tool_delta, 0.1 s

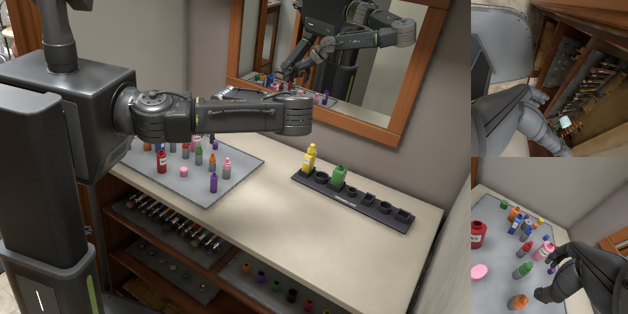R -37 674 1118, 1 100 0, -39 1 92, 45, tips 13 11 105, 20 68 106, 5 68 105, -8 34 55, -18 33 50. L -426 907 940, 90 -22 37, -25 -97 3, 81, tips 13 10 103, 18 -89 104, 3 -90 105, -11 -90 102, -24 -88 86. Base. Camera 1621, 4 56 83, 100 -8 0

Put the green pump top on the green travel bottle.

R528517519499501500499t500500500i500500500r500500500l500500499 L500500500500500500500i500500500 B500500500
